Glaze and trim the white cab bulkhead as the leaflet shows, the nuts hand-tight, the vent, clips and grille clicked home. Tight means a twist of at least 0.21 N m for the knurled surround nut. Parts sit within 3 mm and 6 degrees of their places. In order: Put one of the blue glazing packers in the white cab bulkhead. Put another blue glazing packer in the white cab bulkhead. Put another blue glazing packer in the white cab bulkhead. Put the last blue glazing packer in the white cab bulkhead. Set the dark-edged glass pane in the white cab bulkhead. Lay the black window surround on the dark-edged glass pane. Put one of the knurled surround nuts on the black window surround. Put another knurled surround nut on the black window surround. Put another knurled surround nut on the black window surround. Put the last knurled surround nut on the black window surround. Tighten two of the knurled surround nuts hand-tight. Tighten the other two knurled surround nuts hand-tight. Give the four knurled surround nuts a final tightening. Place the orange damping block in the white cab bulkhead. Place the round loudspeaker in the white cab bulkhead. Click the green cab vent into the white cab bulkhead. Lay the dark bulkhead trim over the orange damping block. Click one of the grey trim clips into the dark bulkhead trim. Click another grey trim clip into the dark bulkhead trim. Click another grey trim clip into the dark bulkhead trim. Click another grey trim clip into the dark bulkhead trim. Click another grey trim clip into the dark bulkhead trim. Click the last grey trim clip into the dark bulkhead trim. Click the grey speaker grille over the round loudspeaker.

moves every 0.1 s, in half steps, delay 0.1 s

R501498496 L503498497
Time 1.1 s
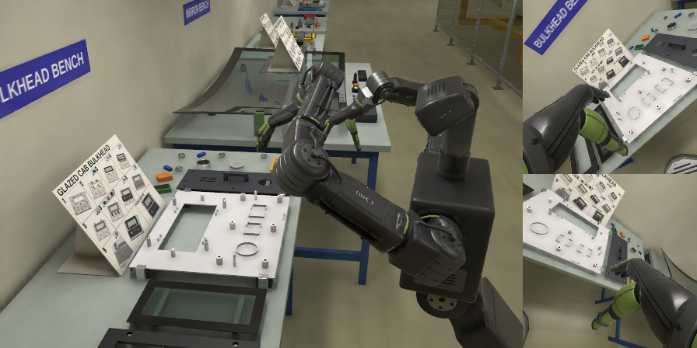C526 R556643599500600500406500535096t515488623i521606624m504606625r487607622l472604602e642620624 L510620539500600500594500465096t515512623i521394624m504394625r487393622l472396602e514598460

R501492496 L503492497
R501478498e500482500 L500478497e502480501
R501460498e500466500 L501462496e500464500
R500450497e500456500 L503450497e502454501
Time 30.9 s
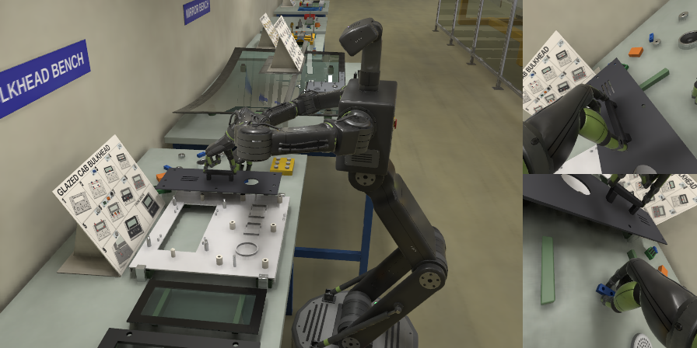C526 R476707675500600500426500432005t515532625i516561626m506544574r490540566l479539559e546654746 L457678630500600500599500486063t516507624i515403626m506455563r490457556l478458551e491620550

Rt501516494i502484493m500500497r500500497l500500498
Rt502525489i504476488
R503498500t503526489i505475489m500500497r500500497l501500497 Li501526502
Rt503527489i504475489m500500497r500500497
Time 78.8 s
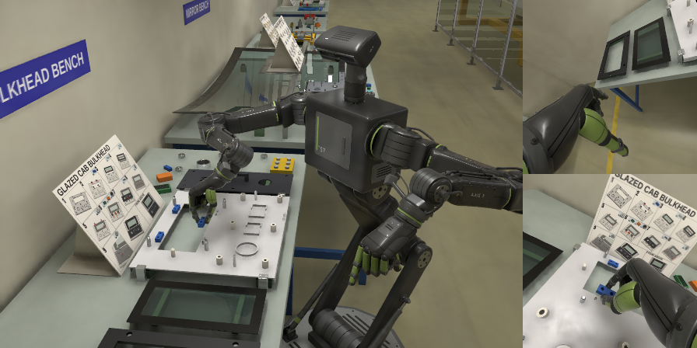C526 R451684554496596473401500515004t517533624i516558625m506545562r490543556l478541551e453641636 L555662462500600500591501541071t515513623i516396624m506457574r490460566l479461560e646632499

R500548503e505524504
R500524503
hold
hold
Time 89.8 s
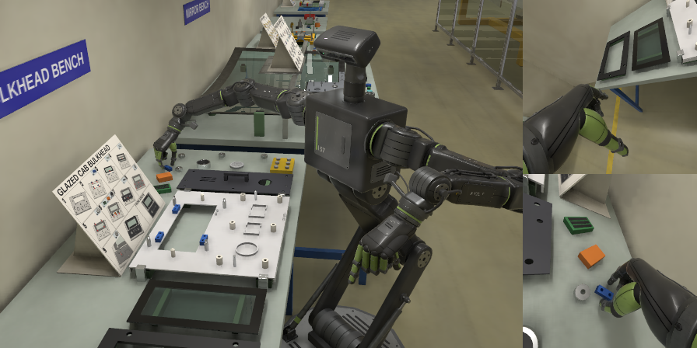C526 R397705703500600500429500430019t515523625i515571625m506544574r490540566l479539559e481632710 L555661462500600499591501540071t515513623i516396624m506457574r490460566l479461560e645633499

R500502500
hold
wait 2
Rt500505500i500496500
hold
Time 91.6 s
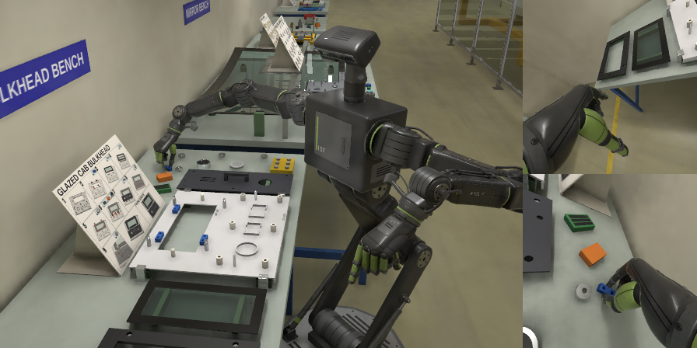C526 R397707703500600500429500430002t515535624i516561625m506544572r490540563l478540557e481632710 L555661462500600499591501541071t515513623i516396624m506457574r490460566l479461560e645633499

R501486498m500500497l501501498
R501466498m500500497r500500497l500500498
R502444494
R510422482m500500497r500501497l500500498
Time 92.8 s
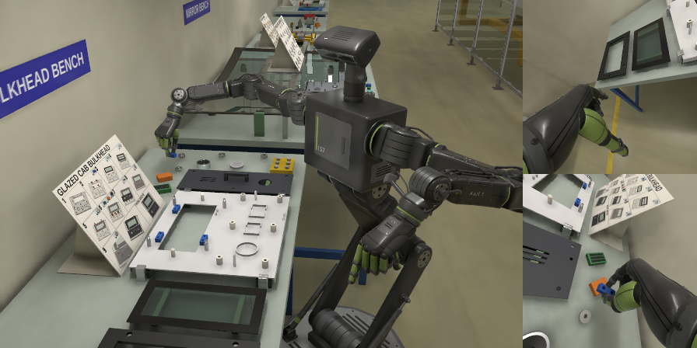C526 R406685687500600501456500410002t515536624i516561625m507545563r490542557l478541551e488627715 L555661462500600499591501540071t515513623i516396624m506457574r490460566l479461560e645633499

R535498435498462499500
R535498435498462499500
R536498433500462500500
R538498435500462500500
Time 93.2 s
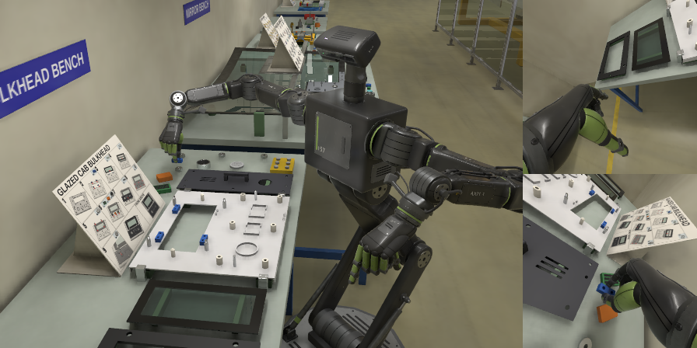C526 R414685673500600500483500401002t515536624i516561625m507545562r490543556l478541551e486628714 L555662462500600499591501541071t515513623i516396624m506457574r490460566l479461560e645633499

R536500436498462499500
R535500438498462499500
R536500436500462500500
R536500436500462500500
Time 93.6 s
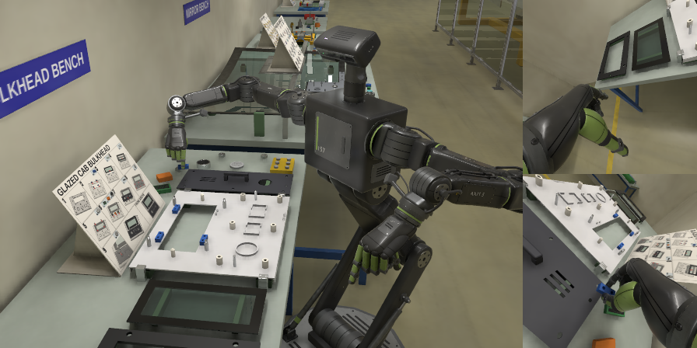C526 R422685658500600500513500401002t515536624i516561625m507545562r490543556l478541551e483629712 L555662462500600499591501541071t515513623i516396624m506457574r490460566l479461560e645633499

R538498435500462500500
R539496433500462500500
R538496435498464499500
R535498435498462499500e468506470
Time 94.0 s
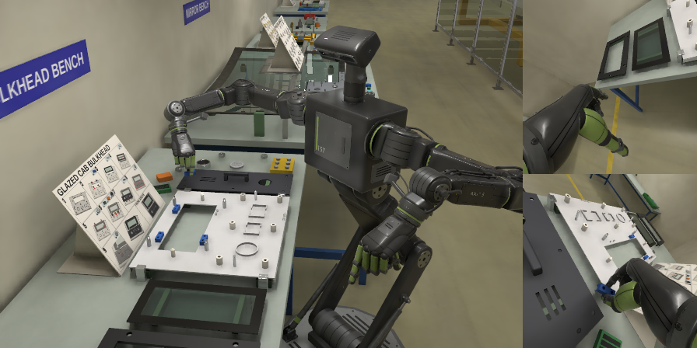C526 R430685644499600500540500409002t515536624i516561625m507545562r490543556l478541551e478631708 L555662462500600499591501541071t515513623i516396624m506457574r490460566l479461560e645633499

R533498436500462500500t503516495e465506464
R533498436500462500500e464506462
R537500439501462498500
R538500438500462500500
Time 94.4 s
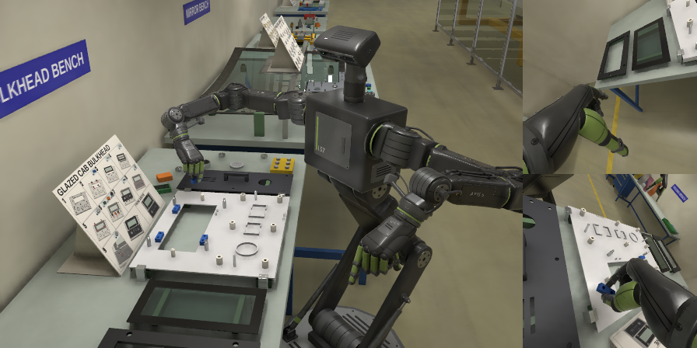C526 R438685630500600500565500424002t516536624i516561625m507545562r490543556l478541551e471632700 L555662462500600499591501541071t515513623i516396624m506457574r490460566l479461560e646632499

R536500436498462499500
R535498441498464499500
R537496439500462500500
R538496438500462500500e465500436
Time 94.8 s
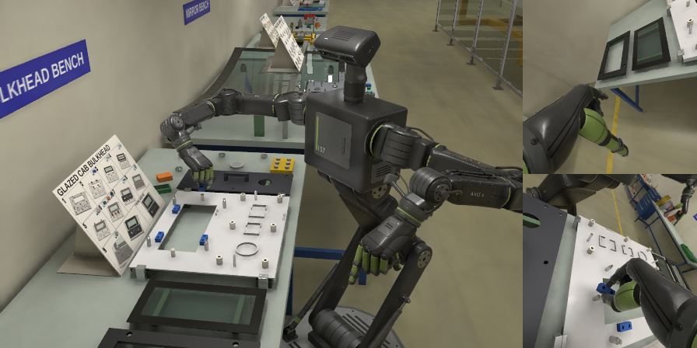C526 R445685616500600500584500446002t516536624i516561625m507545562r490543556l478541551e463635690 L555662462500600499591501541071t515513623i516396624m506457574r490460566l479461560e646632499

R535498438500462500500e468500433
R534498442500462500500
R534502445500464500500
R528514453498470499500
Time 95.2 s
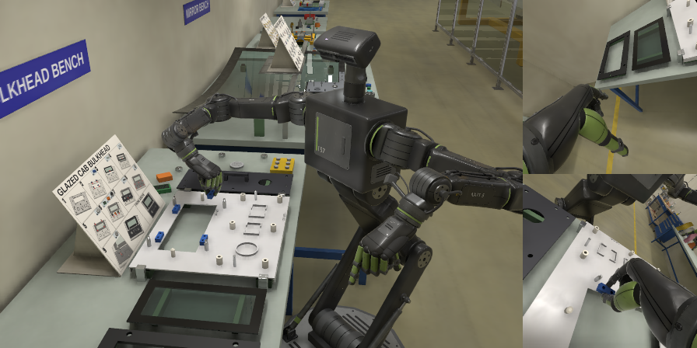C526 R453685602500600501596500473002t516536624i516561625m507545562r490543556l478541551e456636675 L555662462500600499591501541071t515513623i516396624m506457574r490460566l479461560e645633499

R521526463498480499500
R514534480500490500500
R508536494
R502522501499500502500
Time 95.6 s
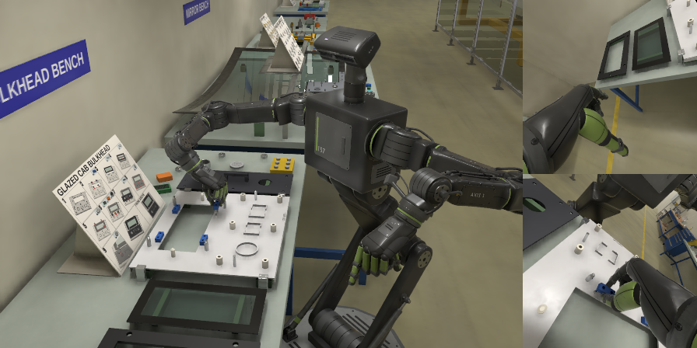C526 R457691595500600501599500485002t516536624i516561625m507545562r490543556l478541551e454639665 L555662462500600500591501540071t515513623i516396624m506457574r490460566l479461560e645633499

hold
hold
hold
hold
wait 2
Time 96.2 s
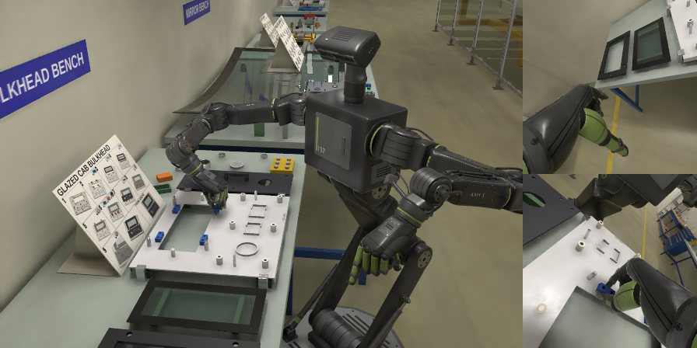C526 R457693595500600500599500485002t516536624i516561625m507545562r490543556l478541551e454641665 L555662462500600499591501541071t515513623i516396624m506457574r490460566l479461560e646633499

hold
hold
R500500506
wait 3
R499498504
R498500506
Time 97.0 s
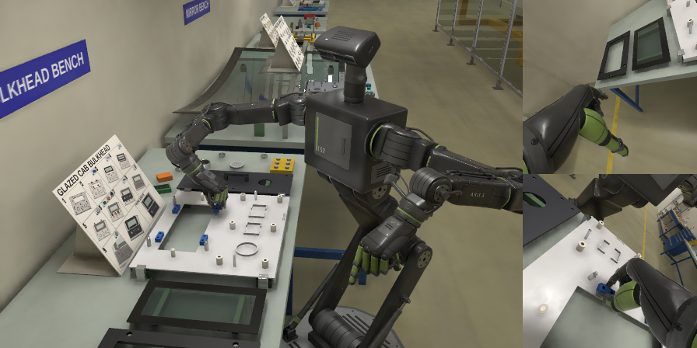C526 R457694595500600500599500485002t516536624i516561625m507545562r490543556l478541551e454641665 L555662462500600499591501541071t515513623i516396624m506457574r490460566l479461560e645633499

R496502507
R499504507
hold
R505502504
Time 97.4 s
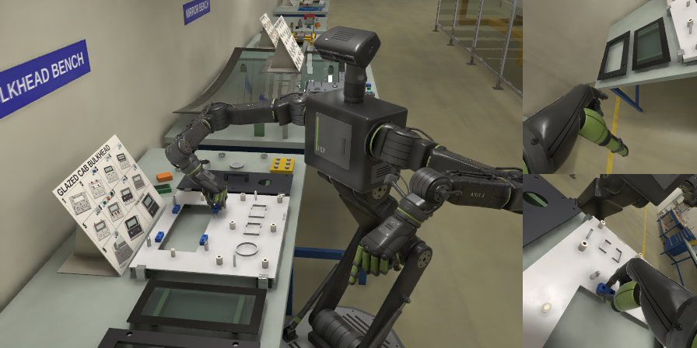C526 R457694596500600500599500485002t516536624i516561625m507545562r490543556l478541551e454641666 L555662462500600499591501540071t515513623i516396624m506457574r490460566l479461560e645633499

R502502504
R496500505
R496500502
R498500499
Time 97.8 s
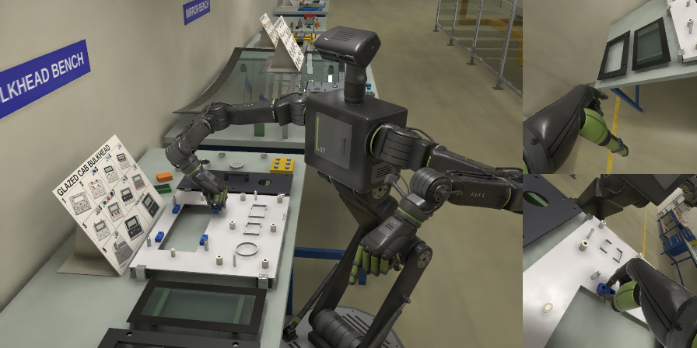C526 R456695596500600500599500485002t516536624i516561625m507545562r490543556l478541551e454641666 L555662462500600499591501541071t515513623i516396624m506457574r490460566l479461560e645633499

R501500498
R504500498
R506500502
R505500507
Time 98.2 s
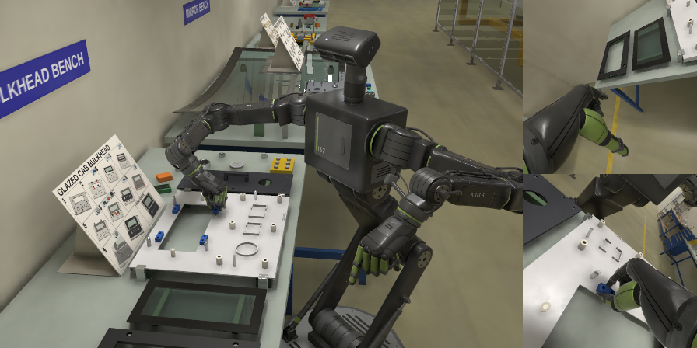C526 R457695596500600500599500485002t516536624i516561625m507545562r490543556l478541551e454641665 L555662462500600499591501541071t515513623i516396624m506457574r490460566l479461560e645633499

R501500508
R498504506
R499508504
R500508503
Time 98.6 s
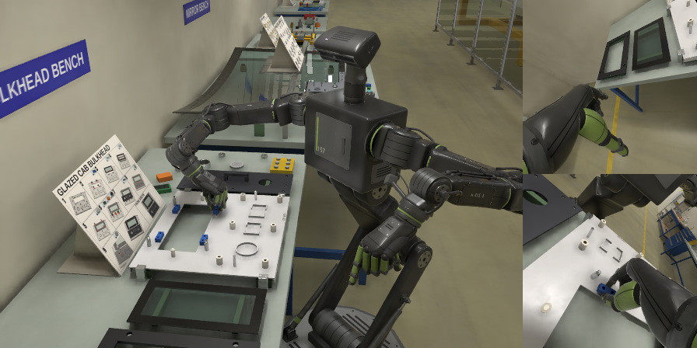C526 R457696596500600500599500485002t515536624i516561625m507545562r490543556l478541551e454641666 L555662462500600500591501541071t515513623i516396624m506457574r490460566l479461560e646633499

R499506504
R499504504
hold
R502502504
